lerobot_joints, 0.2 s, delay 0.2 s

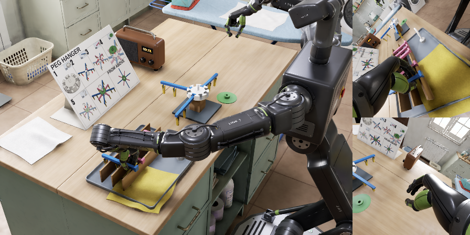R joints 83 81 -68 100 -84 64 -163, 486 -378 221, 0 26 -97, 99 12 3, 15, tips 15 31 125, 24 62 125, 6 62 125, -10 41 66, -21 39 59. L joints 80 55 -82 41 122 -95 -104, 500 456 78, 0 0 -100, 0 100 0, 16, tips 15 -32 124, 24 -63 125, 7 -63 125, -10 -40 64, -22 -40 57. Torso joints 429. Base. Camera -228 1393 1162, 40 -69 -60, -87 -50 0
{"right_j1.pos": 82.6, "right_j2.pos": 81.0, "right_j3.pos": -67.7, "right_j4.pos": 100.3, "right_j5.pos": -84.2, "right_j6.pos": 63.9, "right_j7.pos": -163.3, "right_grip.pos": 16, "right_thumb_x.pos": 15.0, "right_thumb_y.pos": 31.4, "right_thumb_z.pos": 124.6, "right_index_x.pos": 23.7, "right_index_y.pos": 61.7, "right_index_z.pos": 125.4, "right_middle_x.pos": 6.2, "right_middle_y.pos": 62.0, "right_middle_z.pos": 125.0, "right_ring_x.pos": -9.5, "right_ring_y.pos": 40.6, "right_ring_z.pos": 66.0, "right_little_x.pos": -21.4, "right_little_y.pos": 39.0, "right_little_z.pos": 59.4, "left_j1.pos": 80.3, "left_j2.pos": 55.1, "left_j3.pos": -82.2, "left_j4.pos": 40.7, "left_j5.pos": 122.4, "left_j6.pos": -95.1, "left_j7.pos": -104.1, "left_grip.pos": 17, "left_thumb_x.pos": 15.3, "left_thumb_y.pos": -31.6, "left_thumb_z.pos": 124.0, "left_index_x.pos": 23.9, "left_index_y.pos": -62.7, "left_index_z.pos": 125.5, "left_middle_x.pos": 6.5, "left_middle_y.pos": -63.0, "left_middle_z.pos": 125.3, "left_ring_x.pos": -9.7, "left_ring_y.pos": -40.3, "left_ring_z.pos": 64.2, "left_little_x.pos": -21.7, "left_little_y.pos": -39.9, "left_little_z.pos": 57.2, "t1.pos": 429.5, "forward.pos": 0.0, "left.pos": 0.0, "turn_left.pos": 0.0}

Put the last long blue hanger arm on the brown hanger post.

{"right_j1.pos": 82.6, "right_j2.pos": 81.0, "right_j3.pos": -67.7, "right_j4.pos": 100.3, "right_j5.pos": -84.2, "right_j6.pos": 63.9, "right_j7.pos": -163.3, "right_grip.pos": 16, "right_thumb_x.pos": 15.0, "right_thumb_y.pos": 31.4, "right_thumb_z.pos": 124.6, "right_index_x.pos": 23.7, "right_index_y.pos": 61.9, "right_index_z.pos": 125.4, "right_middle_x.pos": 6.2, "right_middle_y.pos": 62.2, "right_middle_z.pos": 125.1, "right_ring_x.pos": -9.5, "right_ring_y.pos": 40.7, "right_ring_z.pos": 66.2, "right_little_x.pos": -21.3, "right_little_y.pos": 39.0, "right_little_z.pos": 59.1, "left_j1.pos": 79.9, "left_j2.pos": 54.4, "left_j3.pos": -82.2, "left_j4.pos": 39.7, "left_j5.pos": 122.3, "left_j6.pos": -95.0, "left_j7.pos": -104.6, "left_grip.pos": 18, "left_thumb_x.pos": 15.4, "left_thumb_y.pos": -31.1, "left_thumb_z.pos": 123.4, "left_index_x.pos": 23.9, "left_index_y.pos": -62.7, "left_index_z.pos": 125.5, "left_middle_x.pos": 6.5, "left_middle_y.pos": -63.2, "left_middle_z.pos": 125.3, "left_ring_x.pos": -9.7, "left_ring_y.pos": -40.3, "left_ring_z.pos": 64.7, "left_little_x.pos": -20.7, "left_little_y.pos": -38.9, "left_little_z.pos": 59.0, "t1.pos": 429.5, "forward.pos": 0.0, "left.pos": 0.1, "turn_left.pos": 0.0}
